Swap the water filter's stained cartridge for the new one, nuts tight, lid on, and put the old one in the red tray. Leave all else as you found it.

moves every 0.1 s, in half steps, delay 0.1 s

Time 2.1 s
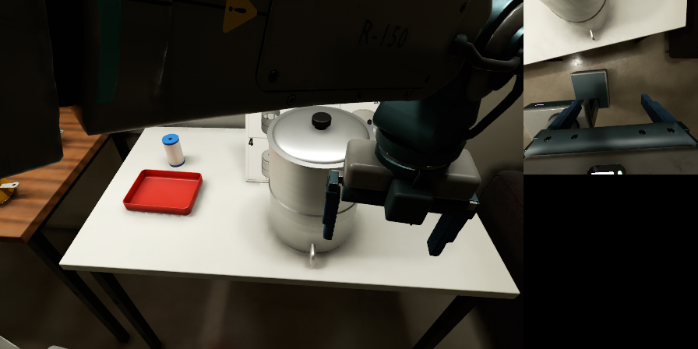C543 R529576307500600500598500479110e458499258

hold
R500496500
R500484500e500484500
R500468500e500466500
R500454500e500456500
R500448500e501456497
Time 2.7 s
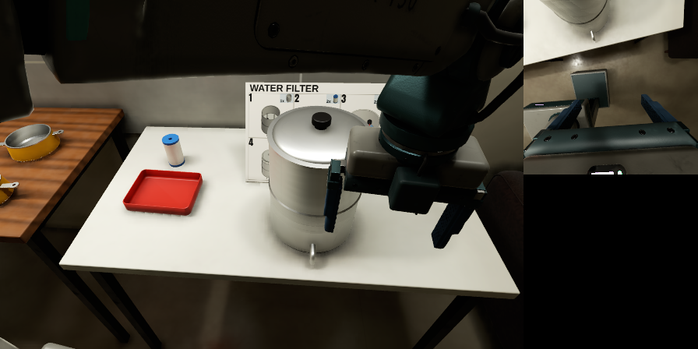C543 R529569307500600500598500479110e458494257

R500450500e501458497
R500454500e501458497
R500456500e500458500
R500458500e498458501
R500462500e499458503
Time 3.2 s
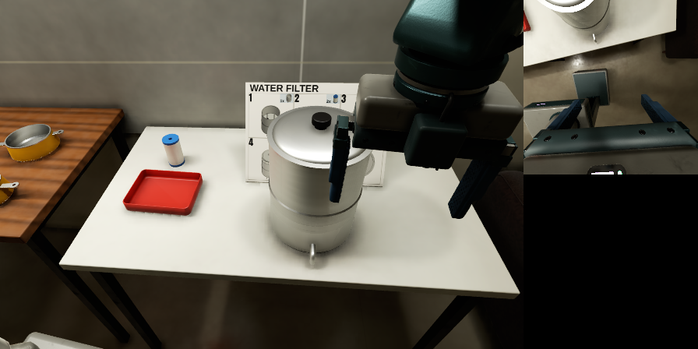C543 R529556307500600500598500479110e458482257

R500464500e499458503
R500470500e499458506
R500484500e501472504
R500496500e501490502
hold
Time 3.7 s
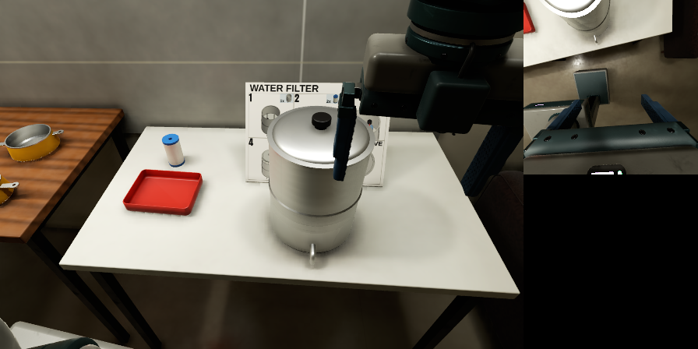C543 R529551307500600500598500479110e458474258

hold
hold
hold
B506500500
B519500500
B535500500
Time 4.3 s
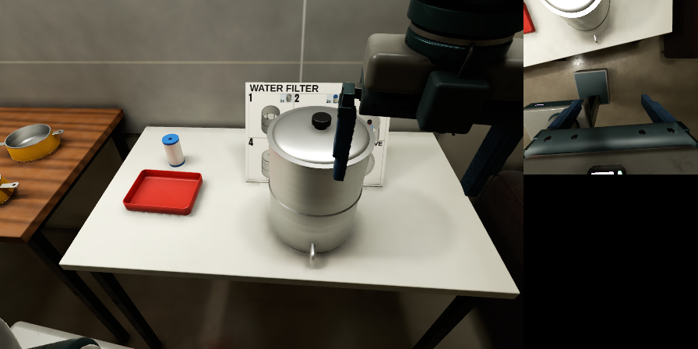C543 R529550308500600500598500479110e459474261

B548500500
B556500500
B558500500
B554500500
B545500499
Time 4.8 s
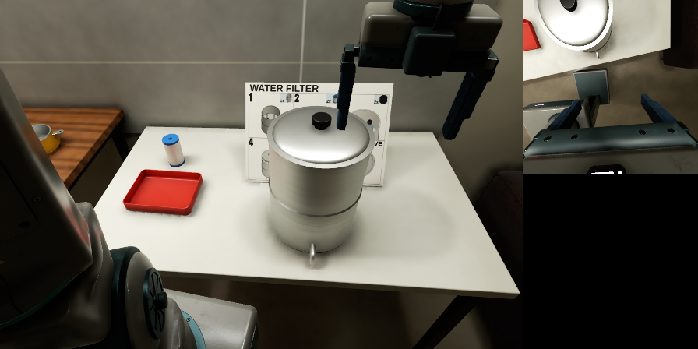C543 R535551335500600500598500479110e465474288

B533500499
B518500500
hold
hold
hold
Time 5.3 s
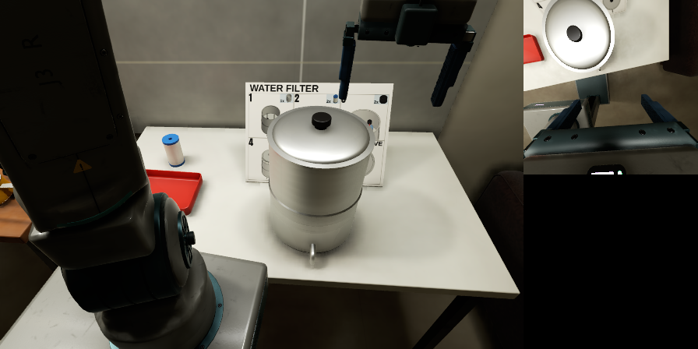C543 R537551347500600500598500478110e467474297

hold
hold
hold
hold
hold
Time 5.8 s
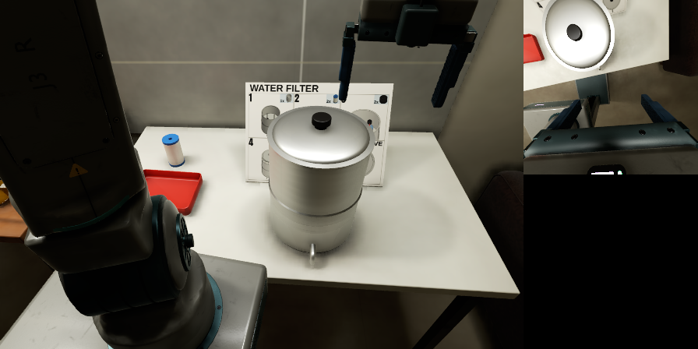C543 R537551346500600500598500479110e467474297

R496504512
R493510525500500500493
R487516541
R482518551500500500493
R476522567
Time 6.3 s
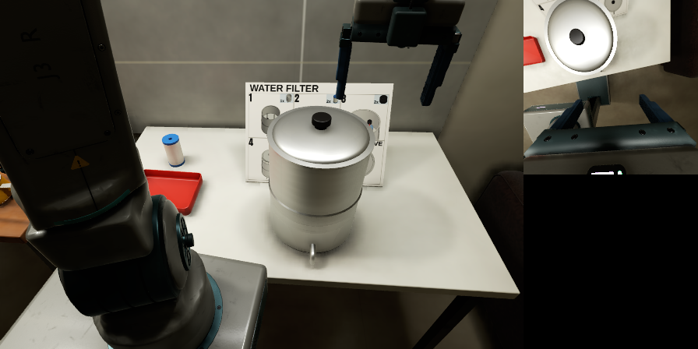C543 R535553353500600500598500478096e465474305

R471526578500500500492
R470528584
R472526582500500500493
R472526582
R473528581502500499495
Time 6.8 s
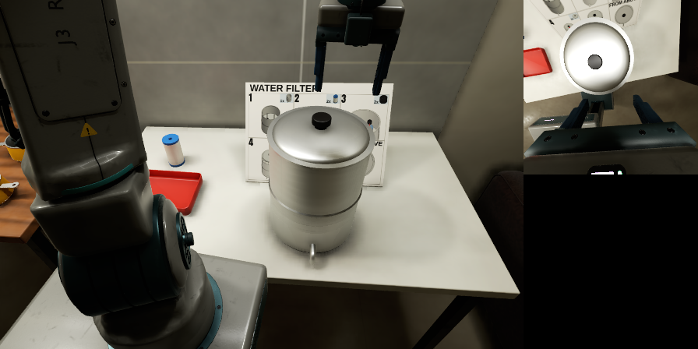C543 R528560374500600499598500478081e460477325

R478534571
R484538555503500501496e488520557
R492542530501500502500
R496542512
R498534501
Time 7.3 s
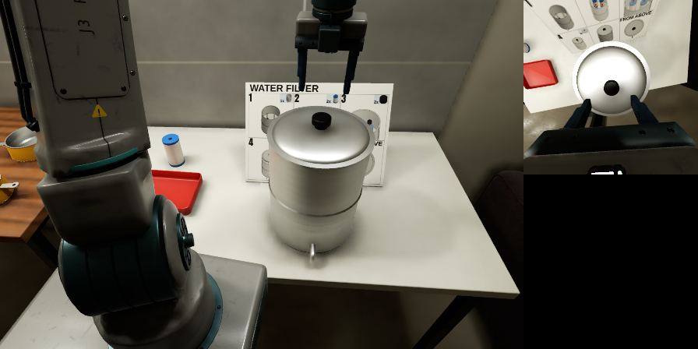C543 R523570388500600500598500478072e458481338

R502524499
R500514500
R500506500500500500497
R500500500500500500497
hold
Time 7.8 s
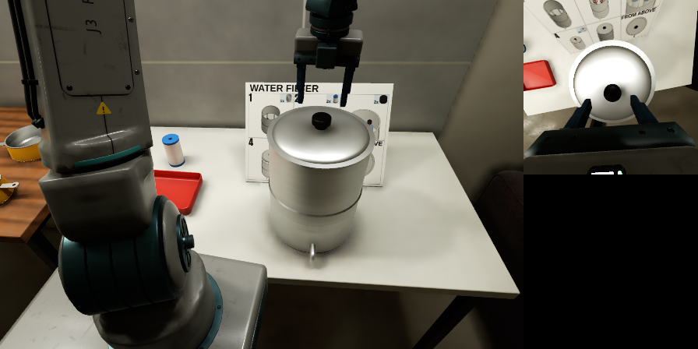C543 R523575388499600500598501478069e458482340

hold
hold
R500506500
R502514499500500500497
R503524501
R504532499500500500497
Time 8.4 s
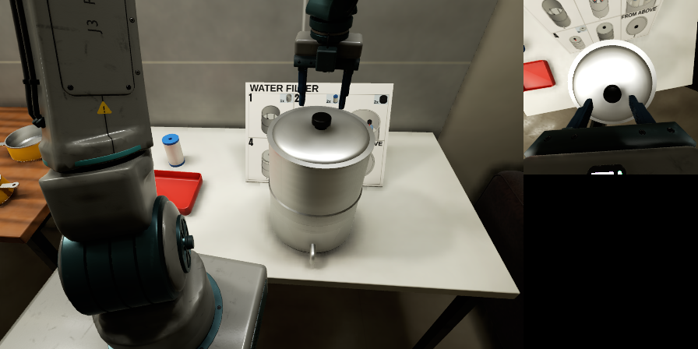C543 R523577388499600500598501478066e458483341

R504536499
R503536501
R503532501
R501526502500500500497
R501520502
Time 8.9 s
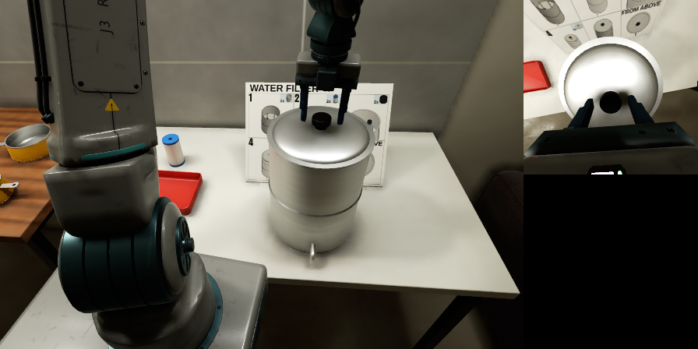C543 R524586388499600500598501478060e460485346

R500514500
hold
R500502500
R500500500502500499492
hold
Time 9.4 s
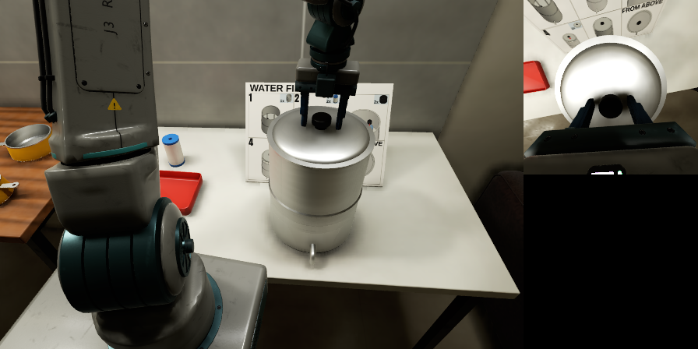C543 R524588388500600500598500478052e460486347

R500500500500500500492
R500500500
R500500500500500500492
hold
R500498500500500500492
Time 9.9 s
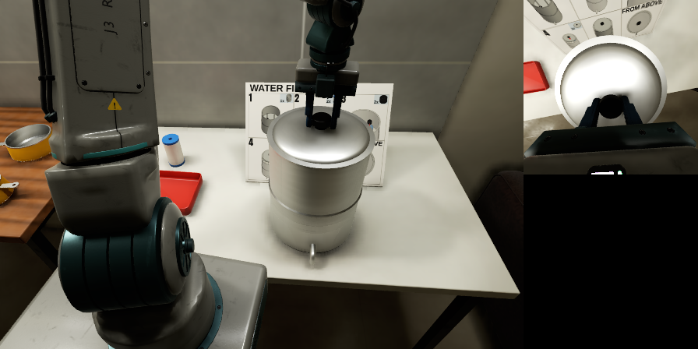C543 R524588388500600500598500478039e460486347

hold
R500500500500500500492
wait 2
R500492500
R500484500
R501472502
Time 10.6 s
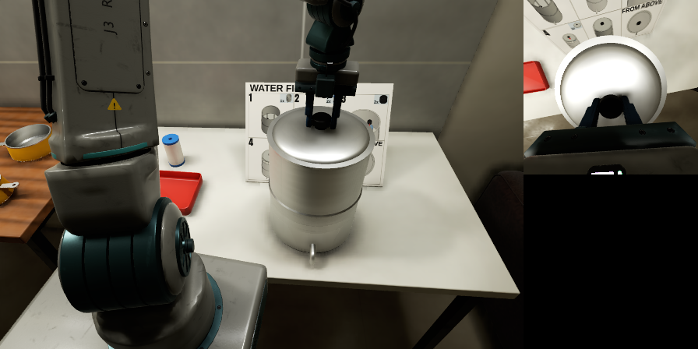C543 R524587388500600500598500478039e460485346

R502466499
R502460499e491492487
R500458500
R498462501
R500470500
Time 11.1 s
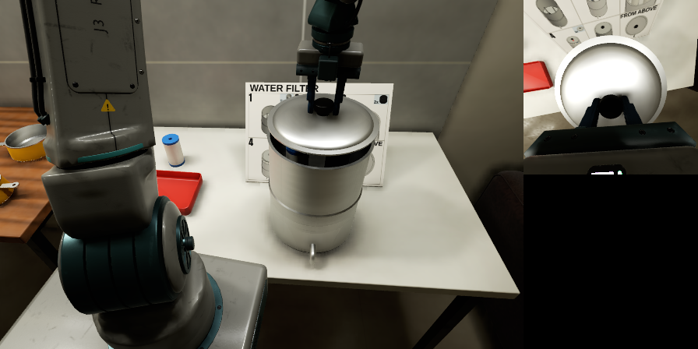C543 R524578388500600500598500478039e458483342

R501476502
R501482502
R500490500
hold
hold
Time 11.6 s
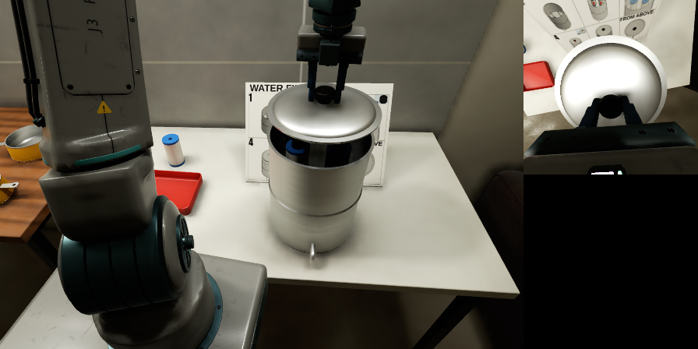C543 R524573389500600500598500478039e458482340

R512498497
R527498494
R542498491
R554498490
R570500489
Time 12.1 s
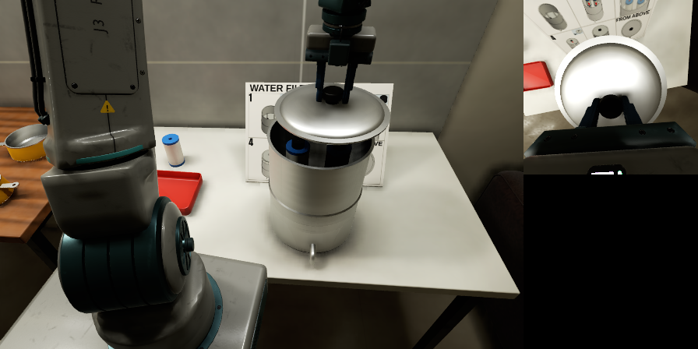C543 R531573387499600500598501478039e462484344

R583500487
R591496484e550528538
R591494481
R590496479
R590498479
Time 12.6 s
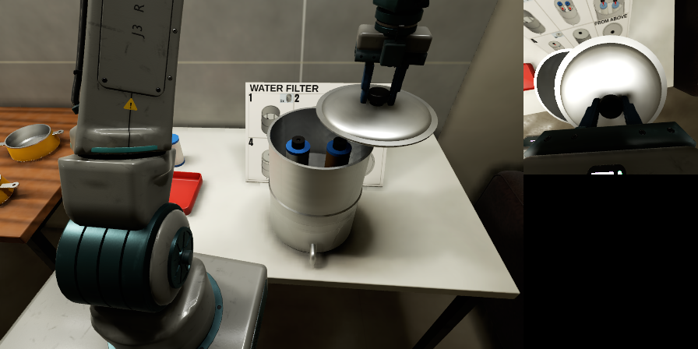C543 R553573383499600500598501478039e477491353

R589500481
R587500482
R587498482e568540514
R589498481e570544510
R587510482
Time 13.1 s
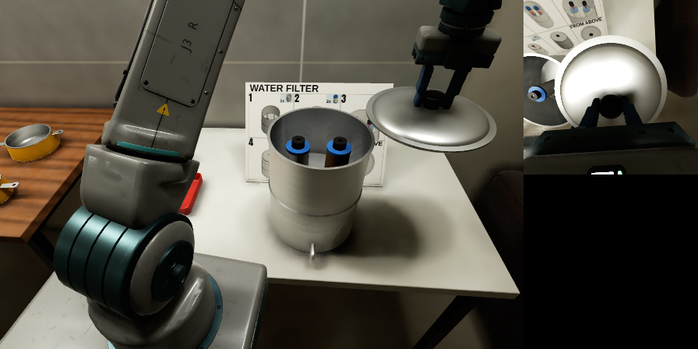C543 R577573378499600500598501478039e495502356

R580524486
R561548490
R539568493
R518582498
R506586498
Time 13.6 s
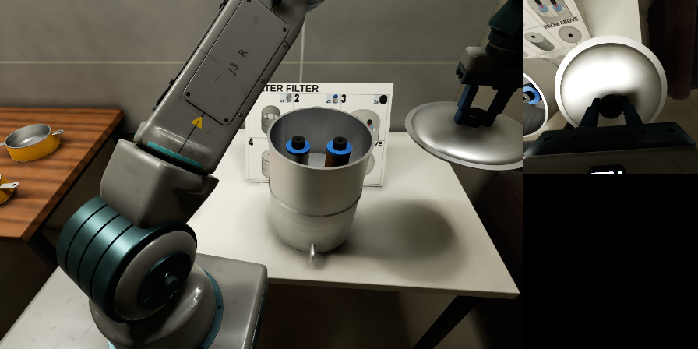C543 R594585376499600500598501478039e509513358

R499588498e507530522
R497588499
R497588502
R499588498
R501588497
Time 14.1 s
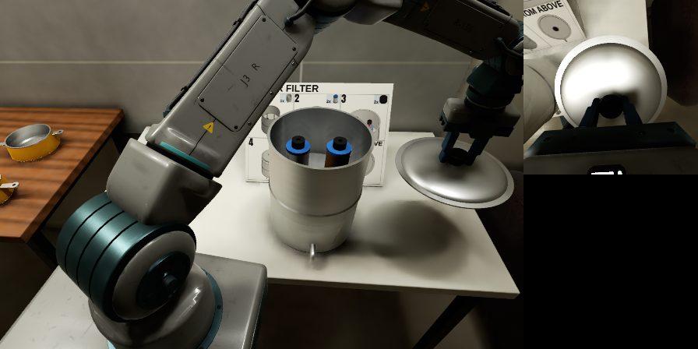C543 R594609376500600500598500478039e513522362

R499588498
R498588501e516546516
R499586498
R497578499
R499568498
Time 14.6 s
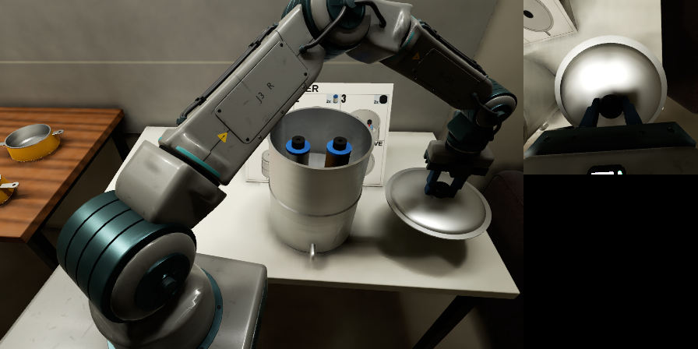C543 R594633375500600500598500478039e518533365

R500554500
R499546503
R500532500
R500522500
hold
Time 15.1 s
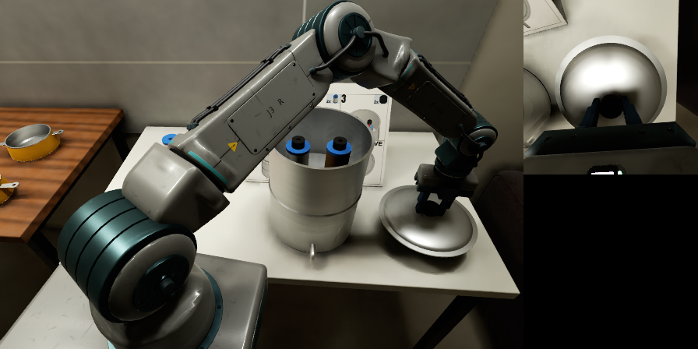C543 R594646375500600500598500478039e521540366

hold
R499498498
hold
hold
hold
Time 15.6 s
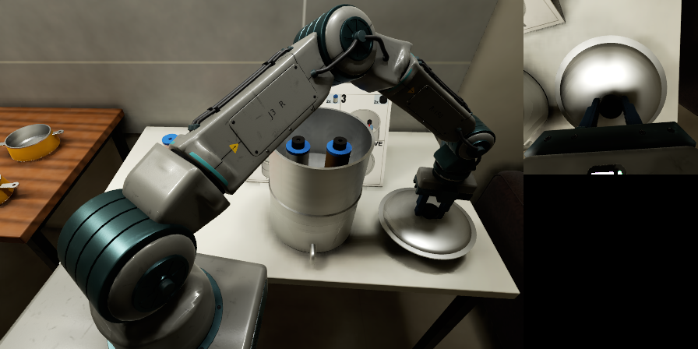C543 R594647375500600500598500478039e521540366

R500500500
R501506502
R500512500
R500516500
R500520500
R498522501e502518506
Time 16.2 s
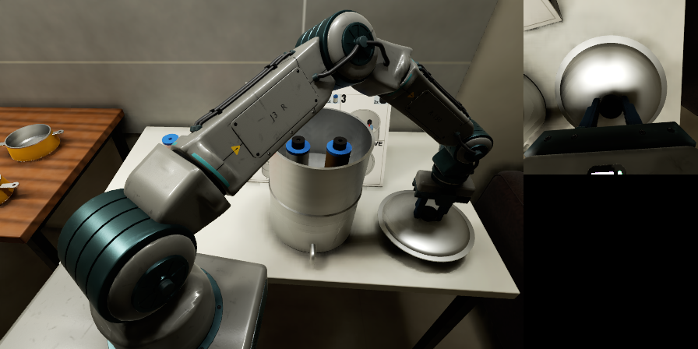C543 R594651376500600500598500478039e522543366

R498518501
R500512500
R500510500
R500508500
hold
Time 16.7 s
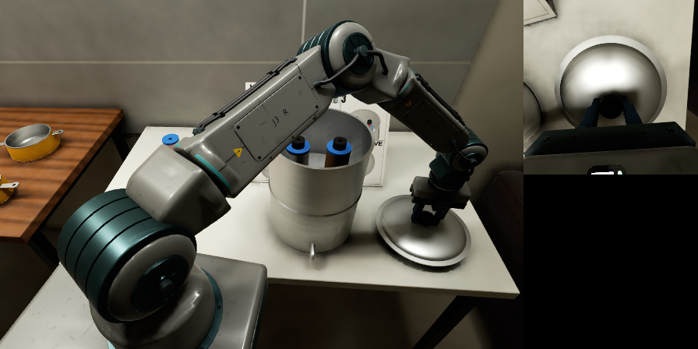C543 R594655376500600500598500478039e522546367

hold
R499498498
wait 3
R498502501
R499506503
hold
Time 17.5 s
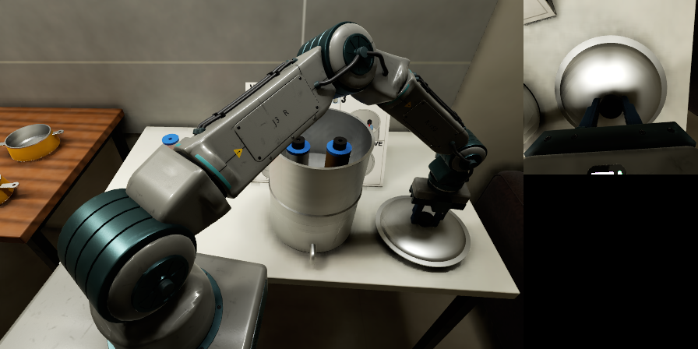C543 R593656376500600500598500478039e522547367

R500500500
hold
hold
R500504500
R500508500
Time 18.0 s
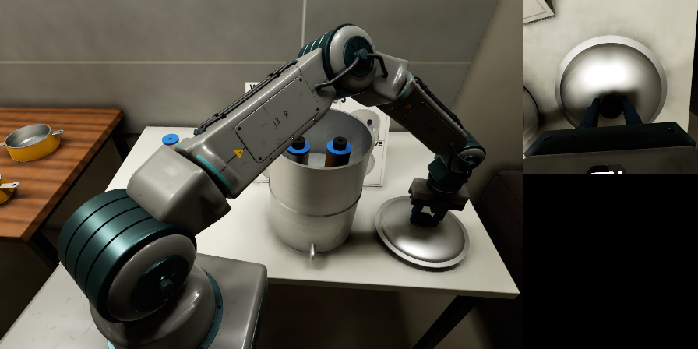C543 R594657376500600500598500478039e523547367

hold
hold
hold
R497504499
R498508501
hold
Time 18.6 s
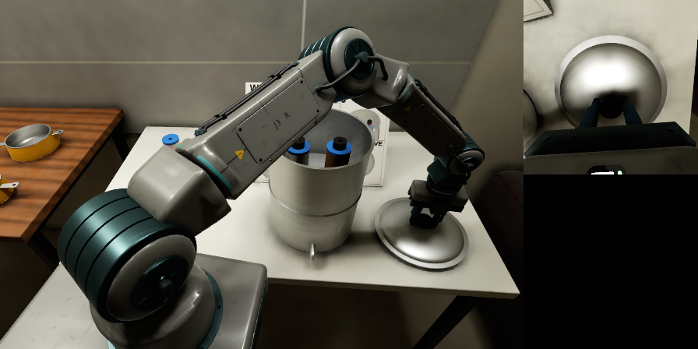C543 R593659376500600500598500478039e523548367

hold
hold
R502506499
R502510499
hold
hold
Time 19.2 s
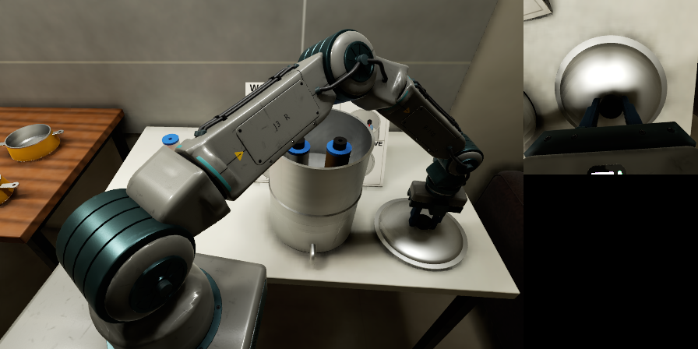C543 R593659376500600500598500478039e523549367

R502506499
R502502499500500500521
R502500499
hold
hold
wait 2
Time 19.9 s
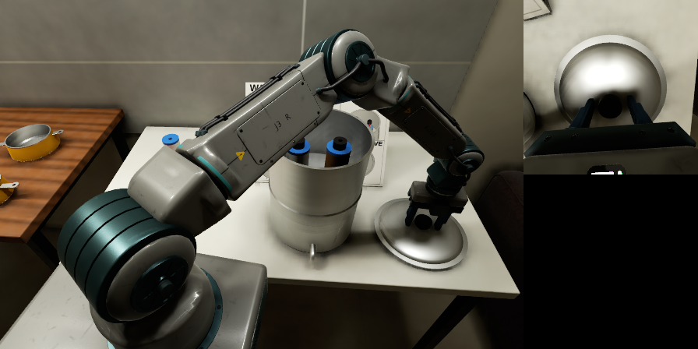C543 R594659376500600500598500478060e523548366

R499486498
R499468498
R499448498
R499432498
R499414498e476448500
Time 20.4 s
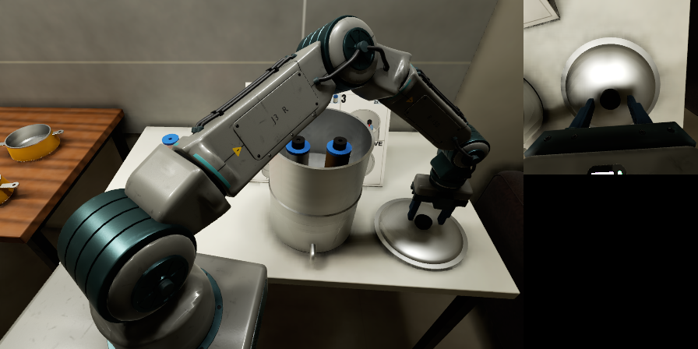C543 R594649375500600500598500478060e521541366

R499402498
R497398499
R499398498
R499400498
R500398500e476454490
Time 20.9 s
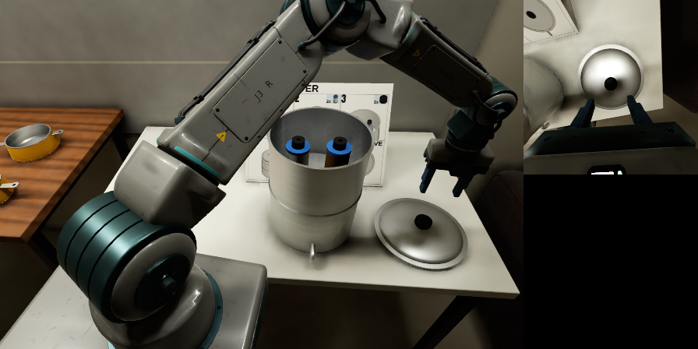C543 R593622375500600500598500478060e515525363

R499398503e477460491
R503396505e481462486
R502396503e484464484
R501394502
R494396502
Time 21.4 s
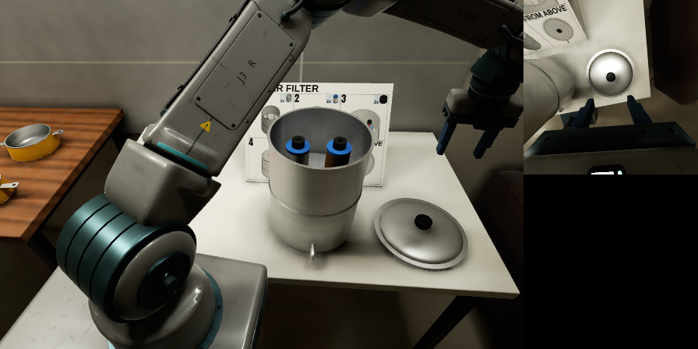C543 R593594376500600500598500478060e509515360

R483400504
R460412508
R434428514
R416454519e422448500
R407476523e416454502
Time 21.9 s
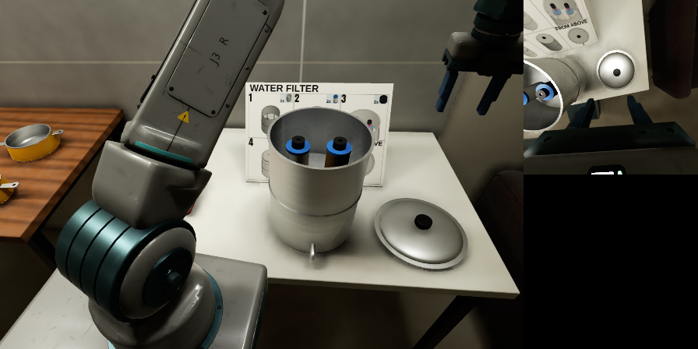C543 R581573378500600500598500478060e496502356

R400492525
R397500522
R397502522
R399504523
R409504519e435472479
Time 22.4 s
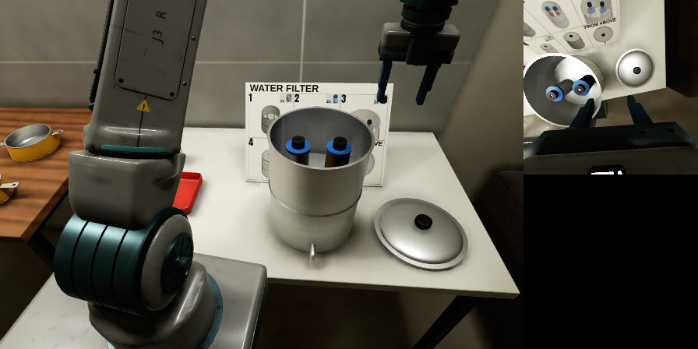C543 R553573385500600500598500478060e475490352

R419504517e446478481
R433502515e458482481
R446500513e468486481
R460502508
R473502506
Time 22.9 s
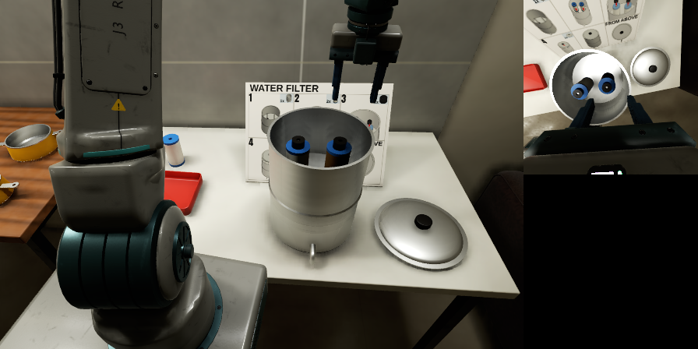C543 R536573388500600500598500478060e464486347

hold
R497500502
hold
hold
R500500500500504500500
R502502499500510500500
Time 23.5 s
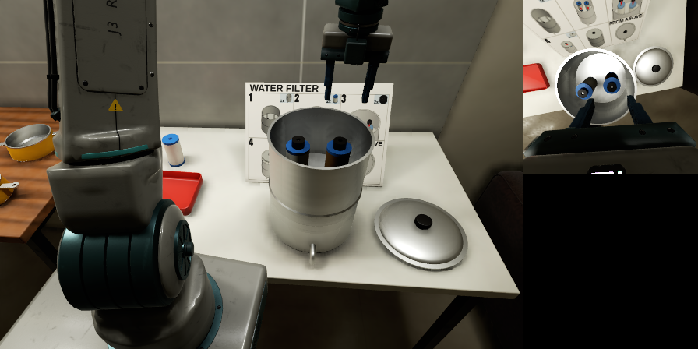C543 R535573389500600500597500477060e463486346

R502504499500518500500
R500504500500524500500
R500506500500530500500
R501508497500534500500
R501508497500536500500
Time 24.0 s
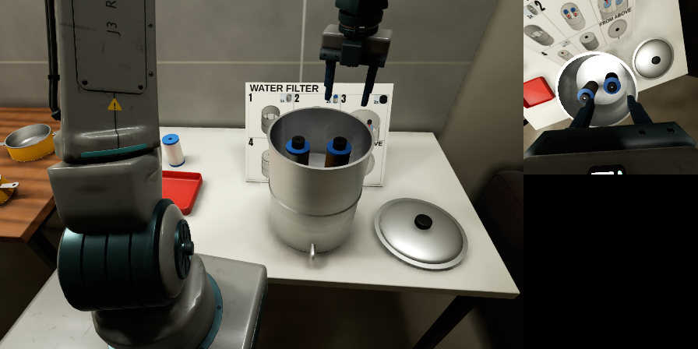C543 R535575388500600500589500455060e462487348

R500508500500538500500
R500508500500538500500e489510520
R500508500500538500500e488510521
R500506500500536500500
R502508499500536500497
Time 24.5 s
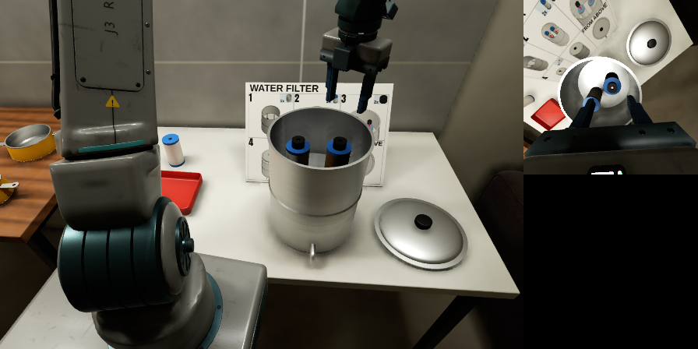C543 R535577388500600500568500427060e460489353

R501508497500538500497
R499508498500538500500
R499506498500536500500
R500508500500536500500
R500506500500538500500e489514520
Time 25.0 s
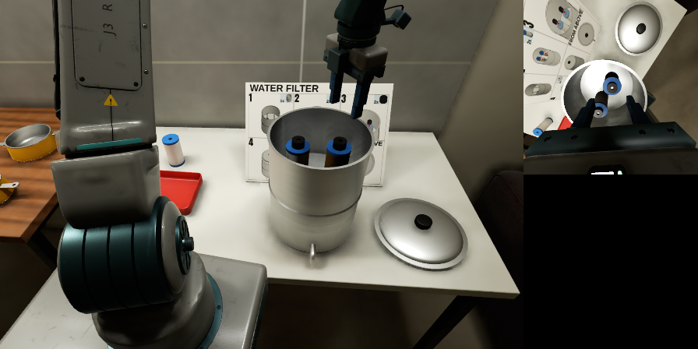C543 R535579388500600500539500408057e458491356

R500506500500538500500
R500508500500536500500
R502508499500536500500
R501506497500538500500
R499506498500538500500
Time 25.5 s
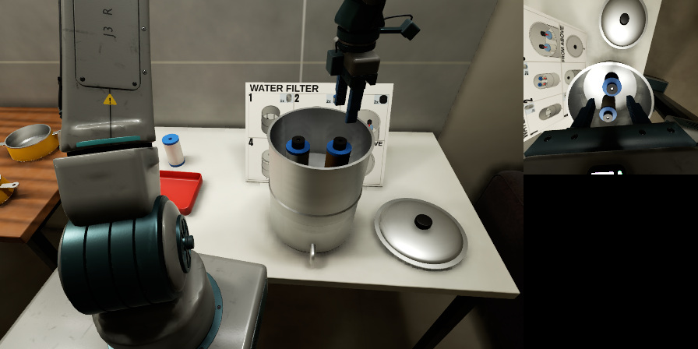C543 R535581388500600500505500400057e456495361

R501508497500536500500
R502508499500536500500e492518520
R502506499500534500500
R500506500500528500500
R500506500500524500500
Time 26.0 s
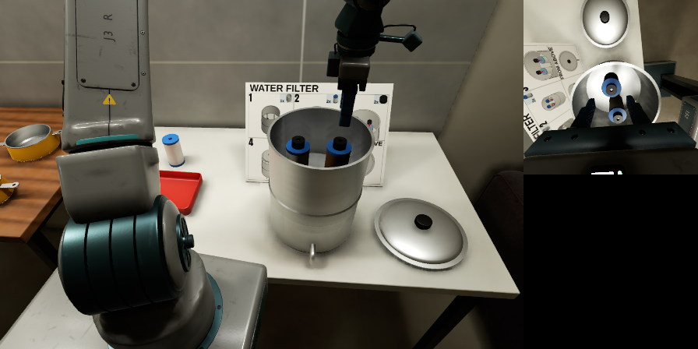C543 R535583387500600500474500403057e454498365

R502504499500520500500
R502502499500514500500
R502500499500510500500
hold
R500500500
